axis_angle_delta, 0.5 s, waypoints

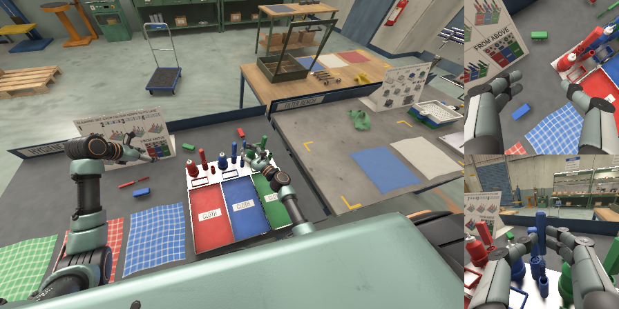R 576 -179 189, 92 38 -5, 39 -92 1, 9, tips 0 -13 145, 12 13 147, -12 13 146. L 575 254 249, 43 -30 -85, -58 -82 0, 61, tips 0 40 145, 12 -38 146, -12 -39 146. Base. Head -12 54. Camera 125 -15 791, 57 -12 -81, -21 -98 0

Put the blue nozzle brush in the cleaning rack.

right position: 0.0 0.0 -1.3; gripper: 0.0; thumb: 0.0 1.0 -0.4; index: 0.0 -0.7 -0.3; middle: 0.0 -0.7 -0.3
left position: 0.0 0.0 0.0; gripper: 6.2; thumb: 0.0 0.0 0.0; index: 0.0 0.0 0.0; middle: 0.0 0.0 0.0
head: -0.1 0.0
